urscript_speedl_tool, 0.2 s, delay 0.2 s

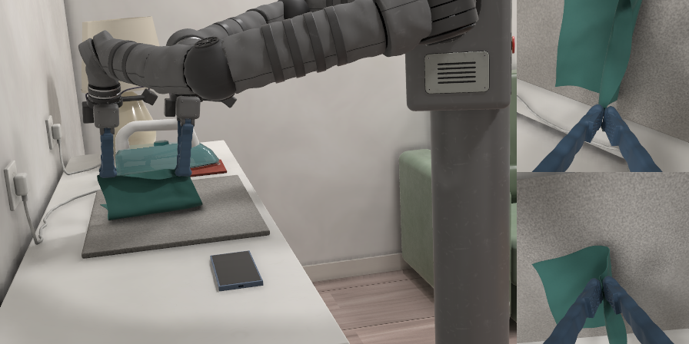R -190 348 1512, -15 99 -2, 21 1 -98, 3. L -342 327 1468, -14 96 24, 22 27 -94, 0. Camera 1251, -2 24 97, 100 8 0

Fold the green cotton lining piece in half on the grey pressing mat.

speedl(in_tool([-0.002, -0.046, -0.008, -0.03, -0.06, 0.00]), a=5) # right
rq_move(251) # right
speedl(in_tool([0.003, -0.050, 0.003, 0.12, -0.04, 0.00]), a=5) # left
rq_move(246) # left
